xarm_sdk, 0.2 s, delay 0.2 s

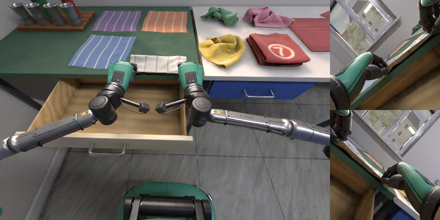R 578 -47 796, 71 0 -71, 70 15 70, 0, tips 17 51 124, 21 62 125, 5 50 126, -12 50 121, -28 52 110. L 576 147 796, 71 1 -71, -70 13 -70, 0, tips 18 -53 123, 22 -62 125, 5 -49 126, -13 -49 121, -27 -51 109. Base. Camera 198 3 1151, 52 3 -85, 4 -100 -1
right.set_servo_cartesian([578.1, -46.7, 796.0, 135.4, 5.8, 96.0])
right.set_gripper_position(0)
right.move_thumb(17.1, 51.0, 123.5)
right.move_index(21.2, 61.8, 125.4)
right.move_middle(4.7, 50.4, 126.4)
right.move_ring(-12.5, 50.4, 121.3)
right.move_little(-28.0, 52.1, 109.7)
left.set_servo_cartesian([576.4, 146.9, 796.1, -135.4, 5.8, -95.2])
left.set_gripper_position(0)
left.move_thumb(17.6, -52.6, 122.7)
left.move_index(21.7, -61.5, 125.3)
left.move_middle(4.7, -49.3, 126.3)
left.move_ring(-12.8, -48.5, 121.3)
left.move_little(-27.4, -51.2, 109.4)
base.move(0.0, 0.0, 0.0)

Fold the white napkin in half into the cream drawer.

right.set_servo_cartesian([578.3, -46.6, 795.7, 135.3, 5.8, 96.0])
right.set_gripper_position(1)
right.move_thumb(17.7, 70.3, 114.5)
right.move_index(20.2, 50.7, 121.6)
right.move_middle(4.9, 42.1, 121.9)
right.move_ring(-12.5, 49.5, 121.3)
right.move_little(-27.9, 51.6, 109.7)
left.set_servo_cartesian([576.4, 147.0, 796.0, -135.3, 5.8, -95.2])
left.set_gripper_position(2)
left.move_thumb(17.4, -69.5, 114.4)
left.move_index(20.4, -50.0, 121.6)
left.move_middle(4.7, -41.5, 121.7)
left.move_ring(-12.8, -48.4, 121.3)
left.move_little(-27.3, -51.2, 109.4)
base.move(-0.1, 0.0, 0.0)
